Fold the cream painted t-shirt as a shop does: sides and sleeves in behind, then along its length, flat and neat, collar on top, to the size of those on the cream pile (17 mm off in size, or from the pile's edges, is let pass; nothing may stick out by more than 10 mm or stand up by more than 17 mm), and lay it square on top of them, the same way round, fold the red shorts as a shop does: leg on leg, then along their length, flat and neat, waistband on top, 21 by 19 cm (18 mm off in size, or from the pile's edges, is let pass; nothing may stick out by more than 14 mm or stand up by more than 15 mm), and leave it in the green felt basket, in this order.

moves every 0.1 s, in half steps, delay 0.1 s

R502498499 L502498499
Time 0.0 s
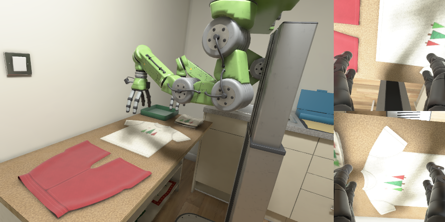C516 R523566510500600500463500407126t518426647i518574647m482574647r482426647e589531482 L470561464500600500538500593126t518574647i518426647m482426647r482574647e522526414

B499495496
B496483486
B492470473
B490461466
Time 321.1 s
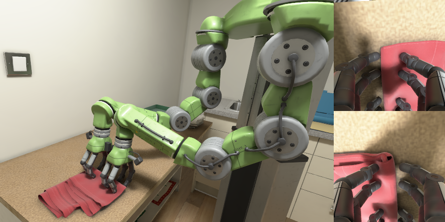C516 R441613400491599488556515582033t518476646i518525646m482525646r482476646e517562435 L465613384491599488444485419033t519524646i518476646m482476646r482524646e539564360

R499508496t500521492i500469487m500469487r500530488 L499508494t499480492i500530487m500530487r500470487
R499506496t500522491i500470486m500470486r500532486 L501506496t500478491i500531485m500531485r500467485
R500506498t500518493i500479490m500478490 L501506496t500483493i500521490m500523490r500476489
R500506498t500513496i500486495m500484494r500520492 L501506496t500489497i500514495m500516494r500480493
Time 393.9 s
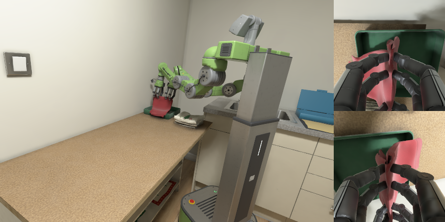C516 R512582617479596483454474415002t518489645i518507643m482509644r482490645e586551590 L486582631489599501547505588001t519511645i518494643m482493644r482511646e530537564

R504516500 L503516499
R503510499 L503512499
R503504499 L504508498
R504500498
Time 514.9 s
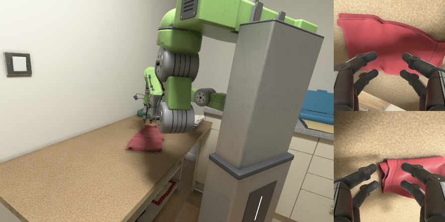C516 R503592530500600493503493400040t518472647i518528647m482529647r482472647e556543480 L480586493500600495497505600042t518529646i518471647m482471646r482528647e499547427

R503504502498500499500t500504499i500493498m500493498r500507498 L488510562t500495499i500508498m500507498r500492498e486488558
R503506504t500502500i500498500m500498500r500502500 L488512574t500498500i500502500m500502500r500498500e485482563
R504508505498500499500t500505499i500492498m500493498r500507498 L489516576t500495499i500508498m500508498r500491498
R505508503t500499501i500501501m500502501r500499501 L490516575t500501501i500499501m500498501r500501501
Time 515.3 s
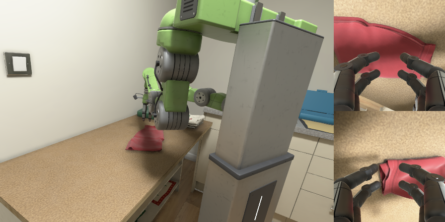C516 R503593531500600492503492400033t518475646i518524646m482525646r482476646e556543481 L477588507500600494497506600034t518525646i518476646m482475646r482524646e496543440

R505508503497500501500t500500501m500501501 L492520571t500500501m500499501
R503512502i500502501r500498501 L493522570i500498501m500498501r500503501
R504514505t500501500m500500501 L497526567t500499500
R503516504498500499500m500499500 L497528563
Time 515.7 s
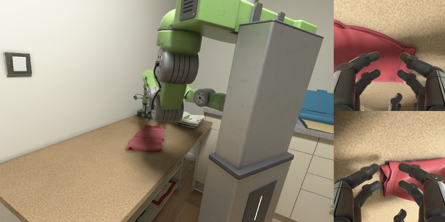C516 R504596532500600491503491400033t518475647i518524647m482525647r482476646e556544482 L475593522500600493497507600033t518525647i518476647m482475646r482524647e493542453

R503520504 L498532549
R503522504 L499534534
R502524501 L501536519
R500522500 L501532510
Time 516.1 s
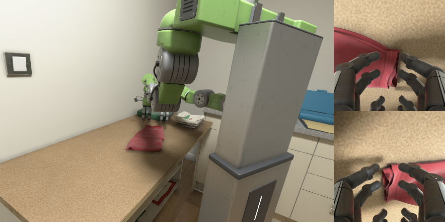C516 R504600533501599490503490401032t518476647i518524647m482525647r482476646e556546483 L475600532500600494497506600032t518524647i518476647m482475646r482524647e492541460

R498518499 L501524503
R498510499 L500514500
R501504498
hold
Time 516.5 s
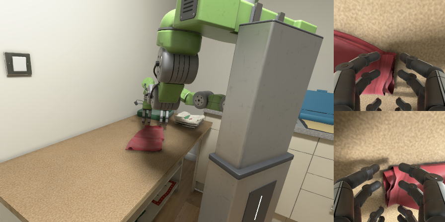C516 R504604534501599490503490401032t518476647i518524647m482524647r482476646e555547483 L475605533500600494497506600032t518524647i518476647m482475646r482524647e492542460

hold
hold
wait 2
L498500495
hold
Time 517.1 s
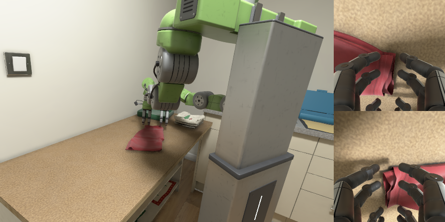C516 R504604533501599490503490401032t518476647i518524647m482524647r482476646e556548483 L475605533500600495497505600032t518524647i518476647m482475646r482524647e492542460

hold
hold
R499502497 L501502498
R499510497 L499510497498500499500
R498518499 L497516496497500501500
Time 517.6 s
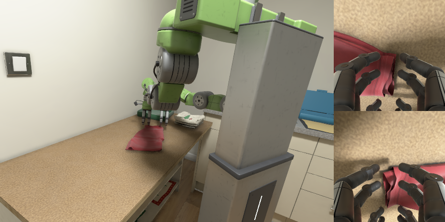C516 R504605533501599490503490401032t518476647i518524647m482524647r482476646e555548483 L475606533500600495497505600032t518524647i518476647m482475646r482524647e492542460

R498520499 L497518498497500501500
R497520498 L498518499
R497520496 L498516499498500499500
R499520497 L497516496497500501500
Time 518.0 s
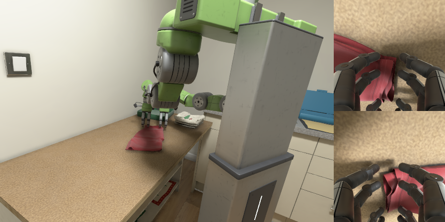C516 R503609534501599490503490401032t518476647i518524647m482524647r482476646e555550483 L474610533500600493497507600032t518524647i518476647m482475646r482524647e491542462

R499520497 L497516496497500501500
R499518497 L499514497
R499512497
R501508498 L500498496500500500500
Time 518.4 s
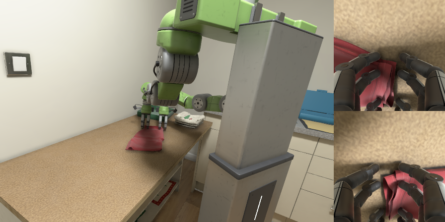C516 R503613533501599490503490401032t518476647i518524647m482524646r482476646e555551483 L473613533500600491497509600032t518524647i518476647m482475646r482524647e491541463

R502508497 L500500496
L499504497
Lm500500501
L501504498
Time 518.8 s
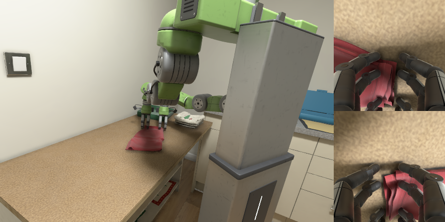C516 R503613533500600490503490401032t518476646i518524647m482524646r482476646e555552483 L473613533500600491497509600032t518523646i518476647m482476646r482523646e491541464

hold
Rt500503499i500495499m500496499r500504499 L500506496t500497499i500505499m500505499r500496499
R501506494t500511497i500484495m500484496r500516496 Lt500489497i500516495m500516495r500484495
Rt500518493i500474489m500474490r500526490 L499506493t500482494i500526490m500527490r500474490
